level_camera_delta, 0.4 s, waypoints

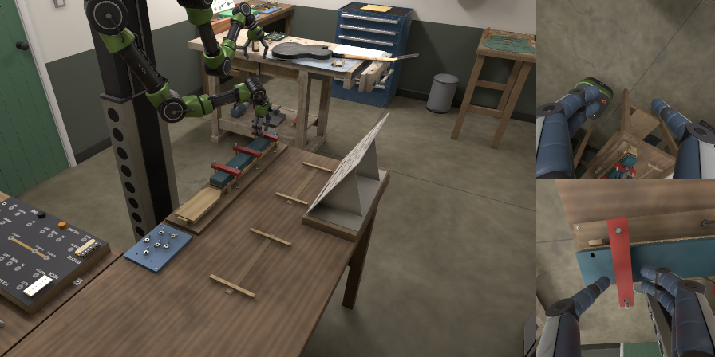R -10 815 1545, 0 100 0, -48 0 -88, 42, tips 0 -30 145, 12 29 146, -12 28 146. L -55 640 2073, 0 100 0, 100 0 2, 71, tips 0 45 145, 12 -43 146, -12 -44 146. Base. Camera 1787, 1 57 82, 100 -2 0

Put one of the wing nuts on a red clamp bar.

R477462438500510500501t500500500i500500500m500500500 L500500500t500501499i500500500m500500500 B500500500
